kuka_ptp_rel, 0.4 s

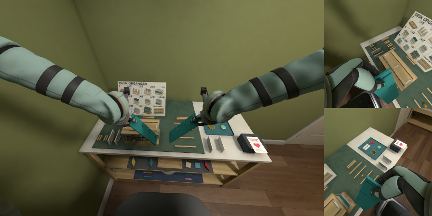R joints 123 58 -123 133 90 -60 -148, 403 -129 1164, 37 58 -73, 17 -81 -56, 1, tips 13 32 104, 17 45 105, 3 45 105. L joints 124 59 -121 136 93 -68 -139, 386 140 1169, 43 -52 -74, -10 -84 53, 1, tips 12 -32 104, 17 -46 105, 3 -46 104. Torso joints 406. Base. Camera 80 3 1544, 73 3 -68, 4 -100 0

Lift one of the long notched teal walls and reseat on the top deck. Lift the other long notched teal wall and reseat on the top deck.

R: PTP_REL {A1 -4.76, A2 1.99, A3 0.85, A4 0.23, A5 -13.54, A6 1.62, A7 2.36}
R: GRIP(0.0)
L: PTP_REL {A1 -0.28, A2 0.33, A3 0.12, A4 -0.26, A5 -0.48, A6 0.32, A7 -0.85}
L: GRIP(0.0)
